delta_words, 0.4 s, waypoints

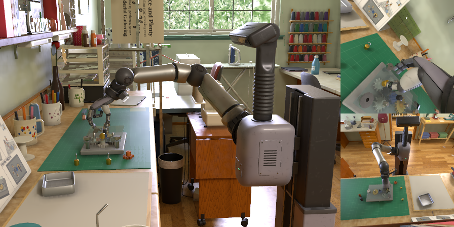R -264 383 1414, 0 100 0, -100 0 -6, 32, tips 12 17 105, 20 62 106, 5 62 105, -9 34 55. Base. Camera 496, 0 23 97, 100 0 0

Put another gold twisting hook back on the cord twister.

R left 48 up 5 near 93 tipaway 0 open 1t500500500i500500500m500501500r500501499 B500500500
